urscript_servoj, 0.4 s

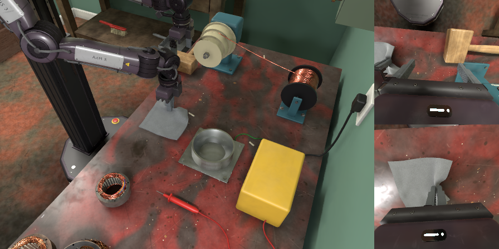R joints 19 -3 -36 58 -30 -73 62, 443 12 35, 0 -1 -100, -5 100 -1, 4. L joints -12 1 -3 107 6 -94 -3, 388 216 135, 0 0 -100, 0 100 0, 110. Torso joints 886. Camera 830 -595 762, -30 58 -76, 89 46 -1
servoj([0.3257, -0.0498, -0.6357, 1.0202, -0.5223, -1.2760, 1.0770]) # right
rq_move(246) # right
servoj([-0.2158, 0.0211, -0.0608, 1.8605, 0.1120, -1.6435, -0.0481]) # left
rq_move(0) # left
set_torso([0.886])

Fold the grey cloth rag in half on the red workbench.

servoj([0.2850, -0.0353, -0.5663, 1.1315, -0.5794, -1.3597, 1.0773]) # right
rq_move(255) # right
servoj([-0.2154, 0.0212, -0.0610, 1.8596, 0.1121, -1.6430, -0.0479]) # left
